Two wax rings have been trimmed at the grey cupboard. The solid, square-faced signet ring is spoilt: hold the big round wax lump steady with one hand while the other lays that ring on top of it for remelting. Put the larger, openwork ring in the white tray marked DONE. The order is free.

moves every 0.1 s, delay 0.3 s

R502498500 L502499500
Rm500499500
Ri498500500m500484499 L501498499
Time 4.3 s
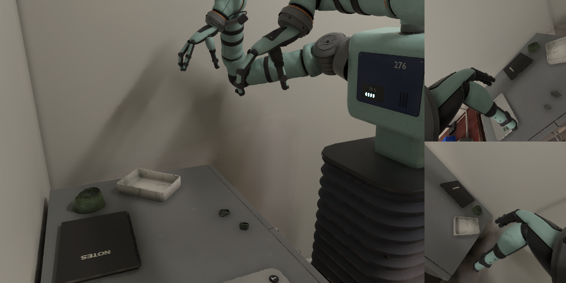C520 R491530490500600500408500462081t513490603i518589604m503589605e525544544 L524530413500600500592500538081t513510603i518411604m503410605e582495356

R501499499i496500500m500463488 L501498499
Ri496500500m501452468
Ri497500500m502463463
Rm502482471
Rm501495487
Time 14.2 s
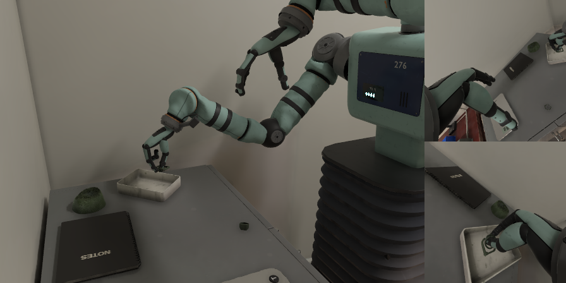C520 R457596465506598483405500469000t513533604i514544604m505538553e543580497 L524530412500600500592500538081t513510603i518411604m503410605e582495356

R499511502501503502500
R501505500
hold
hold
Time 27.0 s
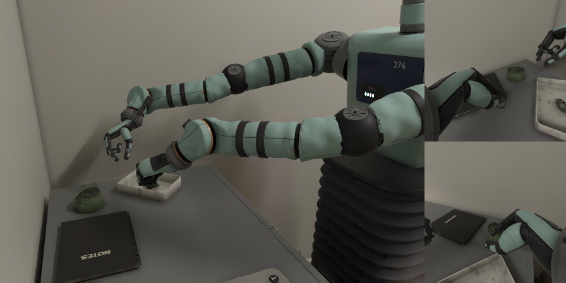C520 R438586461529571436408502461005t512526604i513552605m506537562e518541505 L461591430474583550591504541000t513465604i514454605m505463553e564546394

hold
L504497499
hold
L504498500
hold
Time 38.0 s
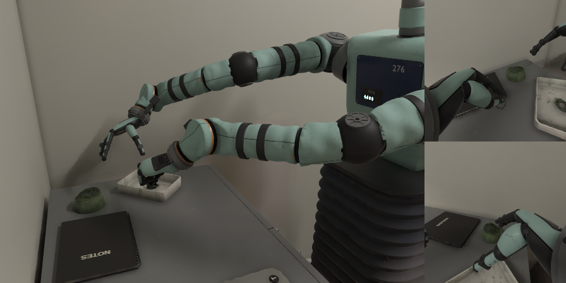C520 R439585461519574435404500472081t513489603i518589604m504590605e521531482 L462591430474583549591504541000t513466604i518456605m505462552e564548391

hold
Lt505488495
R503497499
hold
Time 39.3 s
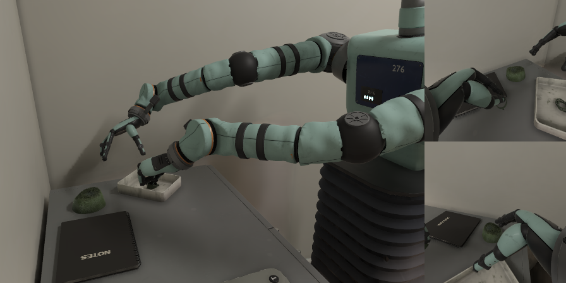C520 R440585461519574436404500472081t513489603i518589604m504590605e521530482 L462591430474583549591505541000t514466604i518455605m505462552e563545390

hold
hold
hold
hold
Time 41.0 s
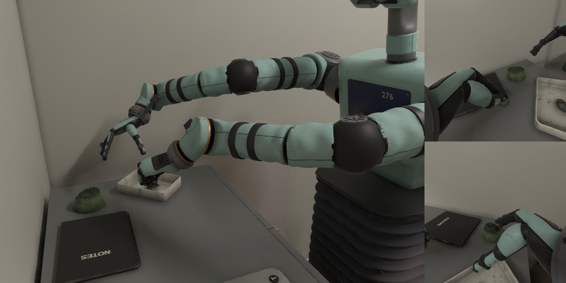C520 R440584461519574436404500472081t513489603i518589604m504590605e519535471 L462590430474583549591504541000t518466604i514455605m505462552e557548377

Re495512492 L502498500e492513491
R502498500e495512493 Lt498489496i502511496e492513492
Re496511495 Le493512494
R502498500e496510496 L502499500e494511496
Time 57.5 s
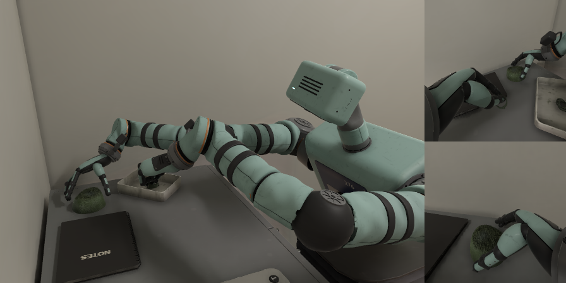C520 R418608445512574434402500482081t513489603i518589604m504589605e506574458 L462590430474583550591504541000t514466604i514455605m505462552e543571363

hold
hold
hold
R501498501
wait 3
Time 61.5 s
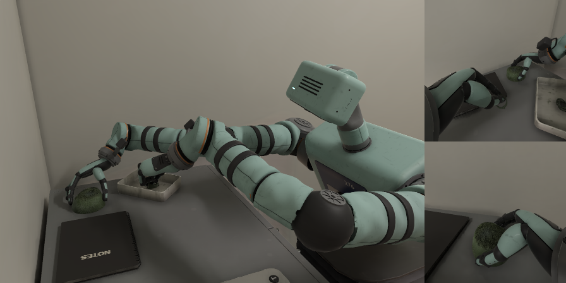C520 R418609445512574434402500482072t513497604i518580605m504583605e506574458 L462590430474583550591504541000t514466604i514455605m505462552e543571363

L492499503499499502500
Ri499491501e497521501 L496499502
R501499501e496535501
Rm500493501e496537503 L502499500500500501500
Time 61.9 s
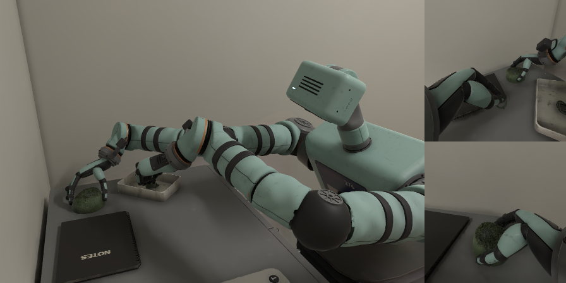C520 R418609445512574434402500482069t513499604i518579606m504582605e506574458 L459591431472583549591506541000t513466604i514455605m505462552e542572365

Ri500491501e495537507
Re495536510
Re495533514 L501498500
Re494531517
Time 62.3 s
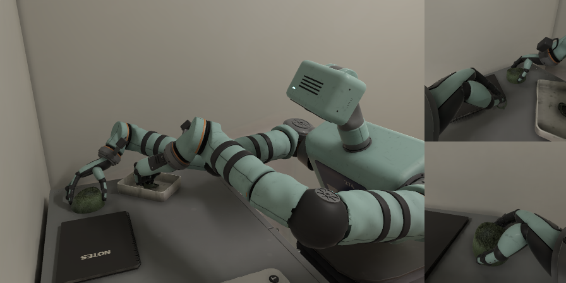C520 R418609445512575435402500482069t513500604i518579606m504582605e505589458 L459591431472583549591507541000t513466604i514455605m505462552e542572365

Re494529519
R501499500500500500500 L501499500
hold
R501498500
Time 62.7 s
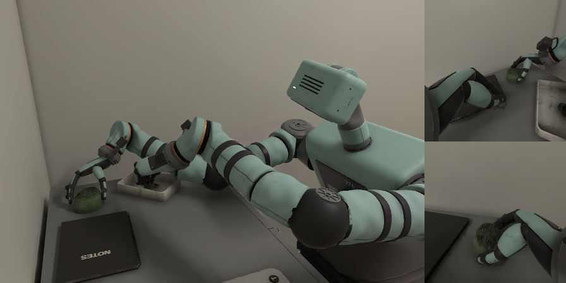C520 R418608445511575435402500482067t512501605i518579606m504582606e503599462 L459590431471583549591507542000t513466604i514455605m505462552e542571365

hold
Rt502514500
hold
Re500493499
Re501484495
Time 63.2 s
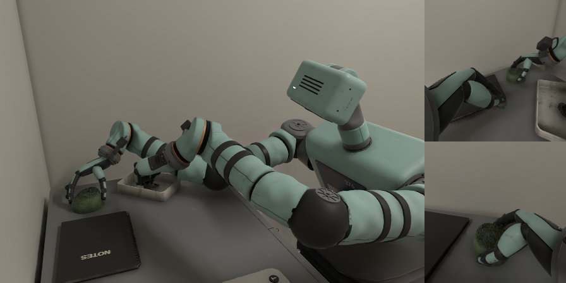C520 R418608445511575435402499482067t512501605i518579606m504582606e503598462 L459591431472583549591507541000t513466604i514455605m505462552e542572365

R502498500e501478494
Re501477495
Re501476497
hold
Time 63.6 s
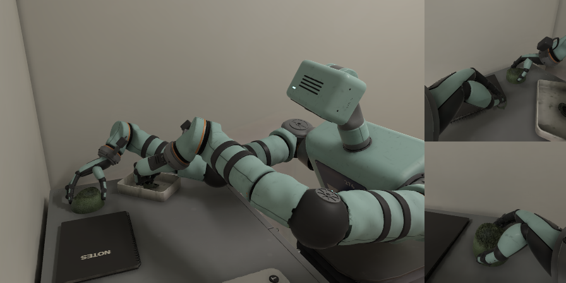C520 R418608445511575434402499482067t513501604i518579606m504582606e504592459 L459591431472583549591507541000t513466604i514455605m505462552e542572365

Re499494503
hold
hold
hold
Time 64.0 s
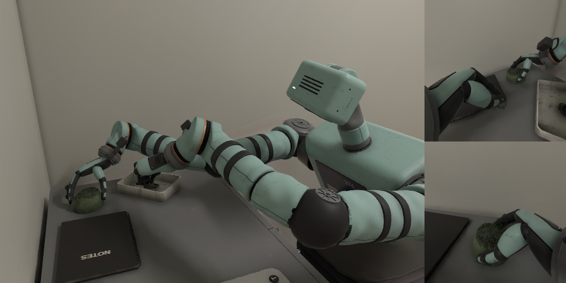C520 R418608445511575435402499482067t513501604i518579606m504582606e505585457 L459591431472583549591507541000t513466604i514455605m505462552e542571365

R502498500500492500500
R503498499500485500500
R507499498500484499500
R511499498500487499500
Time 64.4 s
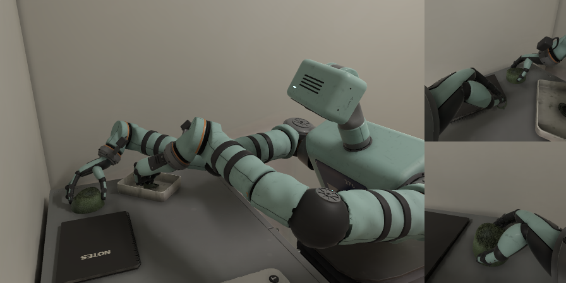C520 R418608445515575435403499477067t513501604i518579606m504582606e504585459 L459591431472583549591507541000t513466604i514455605m505462552e542571365

R514499496500488500500 L502498500
R516499495500488500500
R515499495500489499500
R513499496500491499500
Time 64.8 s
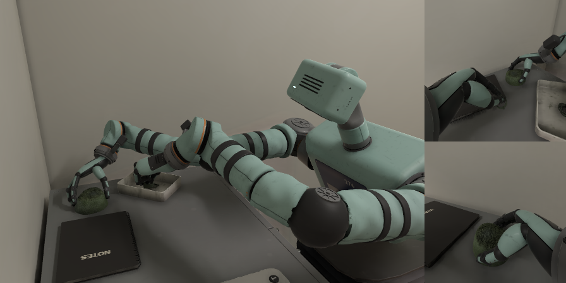C520 R422608444528575440410499457067t513501604i518579606m504582606e501585464 L459591431472583549591507542000t513466604i514455605m505462552e542571365

R511499497500494500500
R509500498501496499500t502514501i498491501m500493500
R506499499501498499500
hold
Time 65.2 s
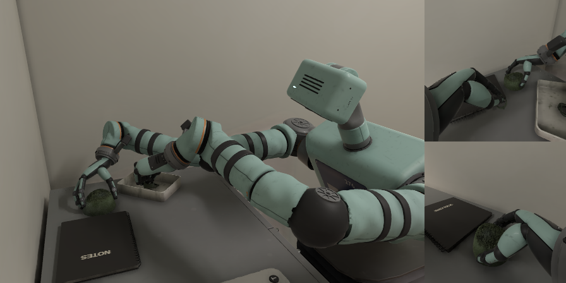C520 R427608442536575444416499445067t513501604i518579606m504582606e501585464 L459591431472583549591507541000t513466604i514455605m505462552e542571365

R502500500
hold
L500499500
L495499501500500501500
L489500504500500503500
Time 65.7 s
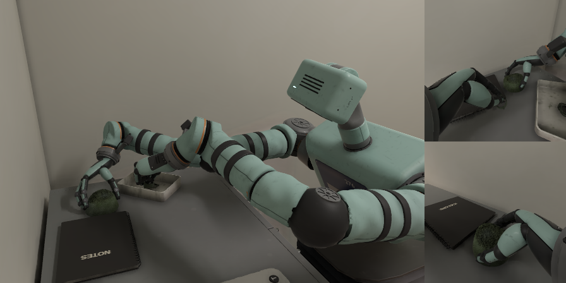C520 R428608442537575445417499444067t514501605i518579606m504582605e501585464 L459590431472583549591507541000t513466604i514455605m505462552e542571365

L478502508500501506500
L467504511500501508500
L461505512500501510500
L460505513500501511500
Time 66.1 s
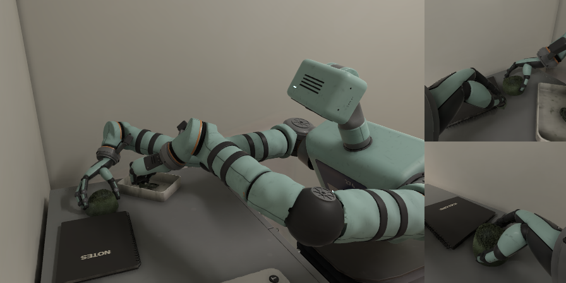C520 R428608442537575445417499444067t514501605i518579606m504582605e501585464 L453591433468581549591511541000t513466604i514455605m505462552e540573369

L465504511501501510500
L472503509501501508500
Rt500514500i499491500 L480503506500500506500
L488502504500500505500t502488496
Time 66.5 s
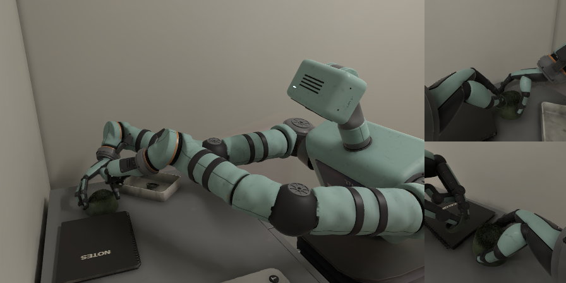C520 R428608442537575445417499444067t514501605i518579606m504582605e501585464 L435594438459577550589522539000t513466604i514455605m505462552e536578385

L495500502
hold
L502498499500499501500
hold
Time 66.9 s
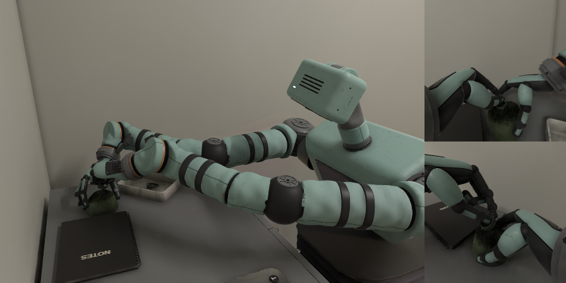C520 R428608442537575445417499444067t513501605i518578606m504582605e501585464 L428596440455574550588528538000t513466604i514455605m505462552e535580394

hold
L503501500
L504504500
L504507499
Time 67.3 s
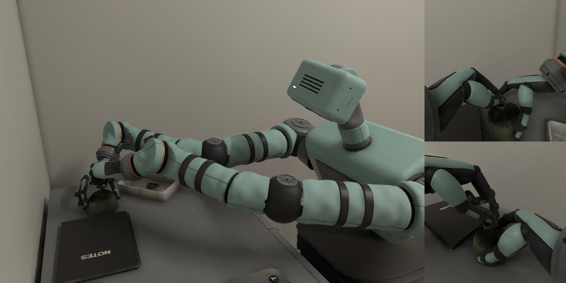C520 R428608442537575445417499444067t513501605i518578606m504582605e501585464 L428596440454574550588528539000t513466604i514455605m505462552e535580394

L504507498
L504507499
L504506500
L504503499
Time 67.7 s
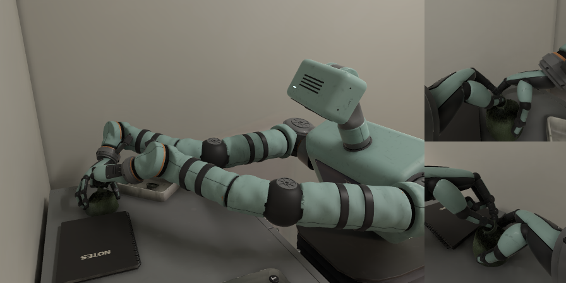C520 R428608442537575445417499444067t513500605i518578606m504582605e501585464 L428599440454574550588528539000t513466604i514455605m505462552e535582393

hold
hold
hold
Lt502494498i501506498
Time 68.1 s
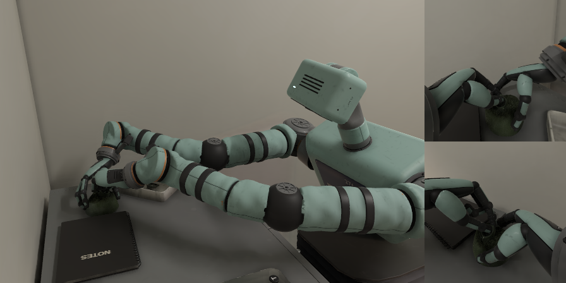C520 R428608442537575445417499444067t513500605i518578606m504582605e501585464 L429601440454574550588528539000t513466604i514455605m505462552e535583392

Lt500499500i500501500
Lt500501500i500499500
Lt500502500i500499500
Lt500502500i500498500
Lt500503500i500497500
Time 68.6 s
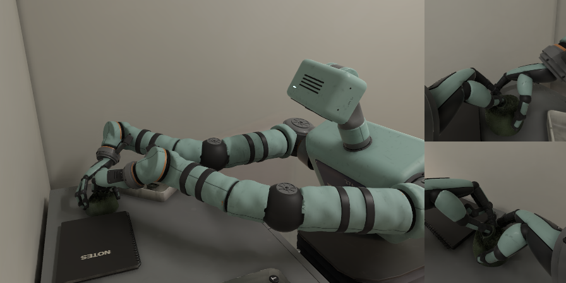C520 R428608442537575445417499444067t513500605i518578606m504582605e501585464 L429601440454574550588528539000t513467605i514454605m505462552e535583392

hold
Lt500503500m500501502
Lt500503500m500500504
Li499499500m500501503
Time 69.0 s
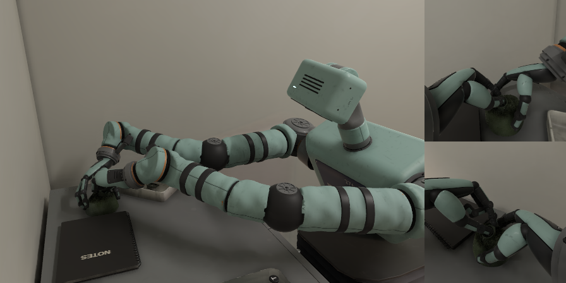C520 R428608442537575445417499444067t513500605i518578606m504582605e501585464 L429601440454574550588528539001t513470605i514451605m505462552e535583392

hold
L501498499m500500502
Lm500500502
L502497499
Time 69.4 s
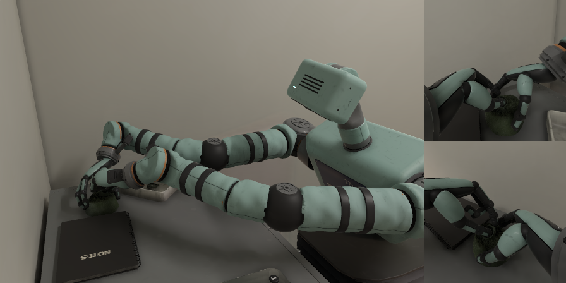C520 R428608442537575445417499444067t513500605i518578606m504582605e501585464 L429601440454574550588528539003t513472604i513450605m505463555e535583392

L503495498m500500502
L504493497i500499500
L507489495m500500502
L510485492m500500502
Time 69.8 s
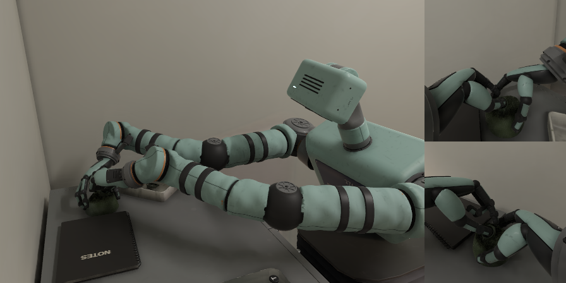C520 R428608442537575445417499444067t513500605i518578606m504582605e501585464 L428600440454574550588529539004t513473605i513449605m505463557e535582392

L512482488e502492480
L515478486m500500502e503489477
L520473483m500500502
L526466479
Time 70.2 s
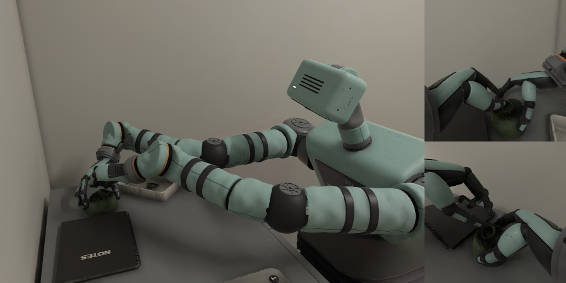C520 R428608442537575445417499444067t513500605i518578606m504582605e501586464 L432594437454574550588529539004t513473605i513448605m505463560e536579385

L526468479
L521474483m500500501
L514483490
L507493496
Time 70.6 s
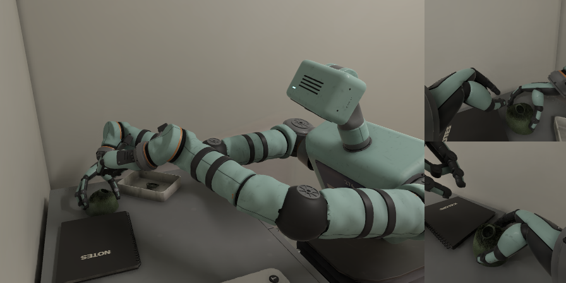C520 R428608442537575445417499444067t513500605i518578606m504582605e501586464 L441582428454573549587529539004t513473605i513448605m505463561e540574371

L502498499
hold
hold
hold
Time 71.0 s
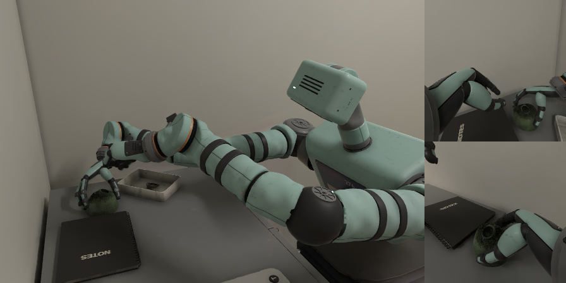C520 R428608442537575445417499444067t513500605i518578606m504582605e501586464 L444578426454574550588529539004t513473605i513448605m505463562e541572367

hold
L500499500
hold
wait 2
R501499501
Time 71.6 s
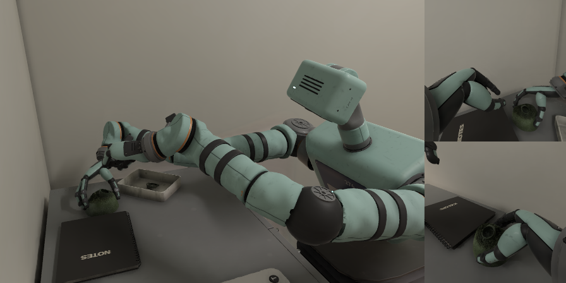C520 R428608442537575445417499444067t513500605i518578606m504581605e501586464 L444578426454574550588528539004t513473605i513448605m505463562e541572368

R500499501500502500500
R497500502500504500500
R495499503500505499500
R493499504501507499500
R491499505501509500500
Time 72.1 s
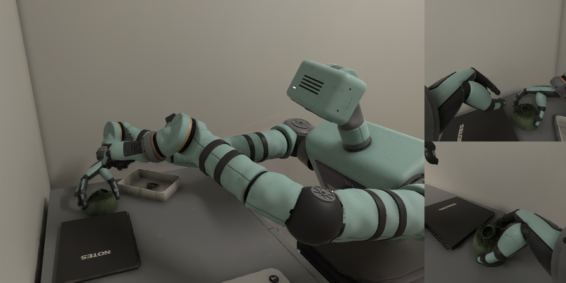C520 R427608442535575444416499446067t513500605i518578606m504581605e501586464 L444578426454574550588528539004t513473605i513448605m505463562e541572368

R490499505500510500500
R490499504500510500500
R492499504500508500500
R494499503500506500500
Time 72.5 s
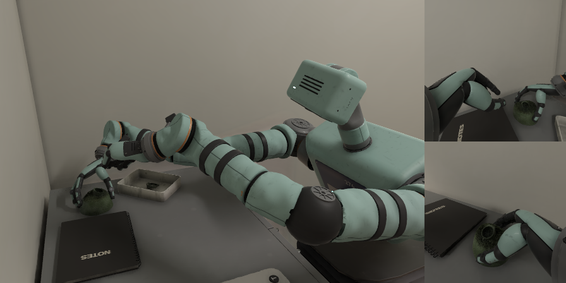C520 R423608443529575440410500456067t513500605i518578606m504581605e501585464 L444578426454574550588528539004t513473605i513448605m505463562e541572368

R496499502501505500500 L501498500
R498499502
hold
hold
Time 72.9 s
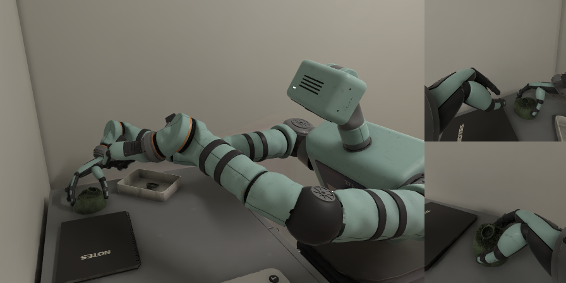C520 R419608445523575438406499465067t513500605i518578606m504581605e501585464 L444578426454574550588528539004t513473605i513448605m505463562e541572368

hold
Rt500507501i500496501m500497500 Lt500506500i500494500
Rt500499500i500499500m500499500 Lt500512500i500489500
Ri500501500m500501500 Lt500517500i500484500
Rt500499500i500502500m500502500 Lt500519500i499482500
R502499500t500499500i500503500m500503500 Lt500519500i500481500
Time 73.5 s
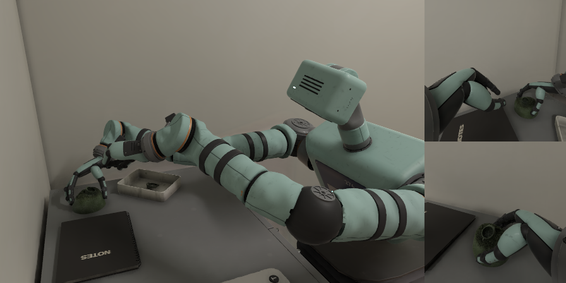C520 R419608445522575438406499465067t513500605i518578606m504581605e501585464 L444578426454574550588528539008t513475605i513446605m505463562e541572368

Rt500498500i500503500m500503500 Lt500519500i500481500
Rt499491499i500508499m500506500 Lt500517498i500484498
hold
hold
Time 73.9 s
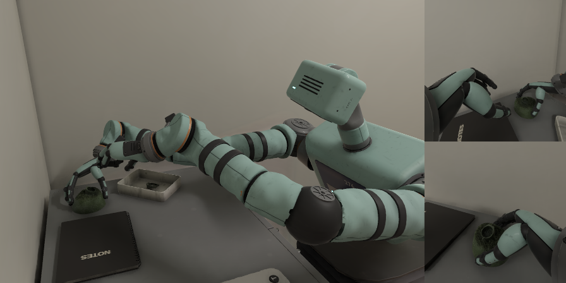C520 R418609445523575438406500466072t514497604i518581606m504584605e501585464 L444578426454574550588528539040t513496605i513424606m505463562e541572368

Rt500499500m499502500
Ri499501500
hold
hold
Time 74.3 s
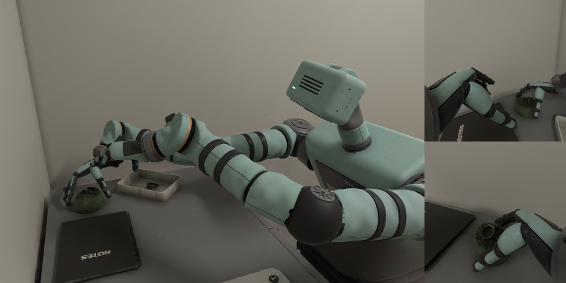C520 R418609445523575438406500466081t513489603i518589604m504589605e501585464 L444578426454574550588528539058t513510603i513415605m505463562e541572368

hold
hold
hold
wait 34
L503498500
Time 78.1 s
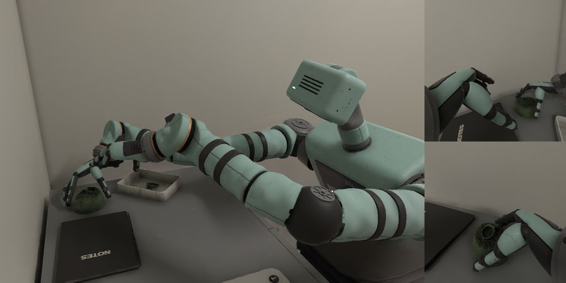C520 R418609445523575438406500466081t513490603i517588605m503590606e501585464 L444578426454574550588528539060t512510603i513413604m505463562e541572368

L504498499
R502495502 L506497498
R501491505 L510495498
R500485510 L513493497
R500480515 L516492496
R500477516 L518492496e507495488
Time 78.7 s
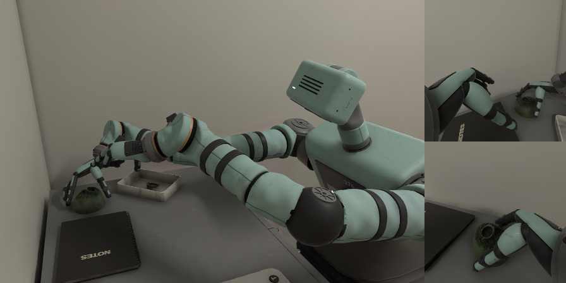C520 R418608445523575438406500466081t513490603i517588605m503590606e500584465 L445577425454574550588529539060t512510603i513413604m505463562e542572366

R500475516 L519492494
R505474516 L517492495
R512473513 L514494497
R518472510 L511495498
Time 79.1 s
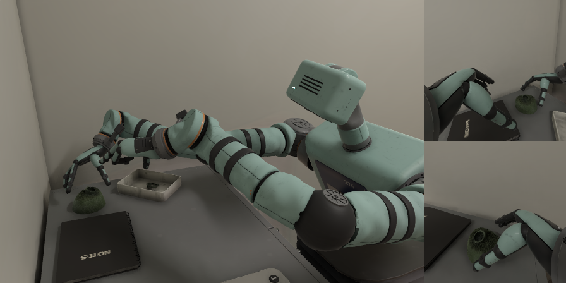C520 R417599451523575438406500466081t513490603i517588605m503590606e498579470 L452574424454574550588529539060t512510603i513413604m505463562e545569360

R524471506 L507495498
R524475503 L504497498
R518483502 L503498500
R511490501500500499500
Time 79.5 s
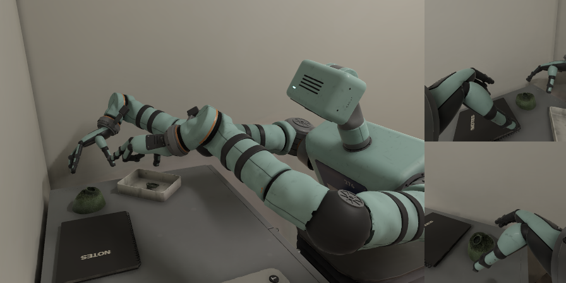C520 R422588457522575438406499466081t513490603i517588605m503590606e500574467 L457572422454574550588529539060t512510603i513413604m505463562e547568357

hold
hold
hold
hold
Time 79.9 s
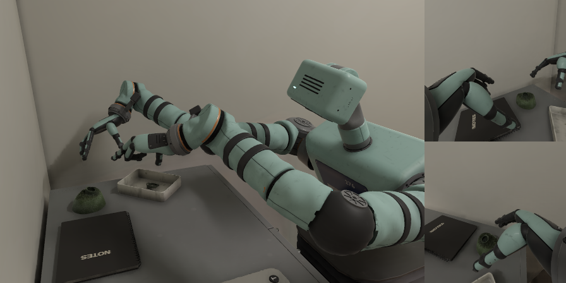C520 R428582458522575437406500466081t513490603i517588605m503590606e502572464 L458572422454574550588528539060t512510603i513413604m505463562e548568357

hold
hold
R503499501
hold
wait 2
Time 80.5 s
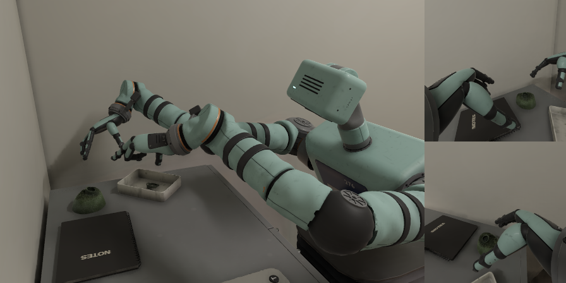C520 R428582458523575438406500466081t513490603i517588605m503590606e502572464 L458572422454574550588528539060t512510603i513413604m505463562e547568357

hold
hold
hold
hold
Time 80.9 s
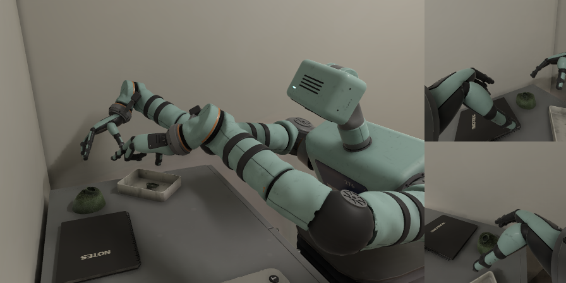C520 R429582458523575438406500466081t513490603i517588605m503590606e502572464 L458572422454574550588528539060t512510603i513413604m505463562e547568357

hold
hold
hold
hold
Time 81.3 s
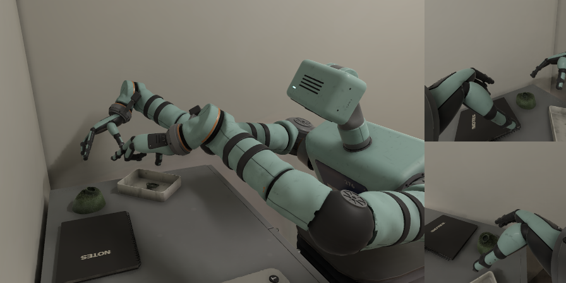C520 R429582458523575438406500466081t513490603i517588605m503590606e502572464 L458572422454574550588528539060t512510603i513413604m505463562e547568357

done
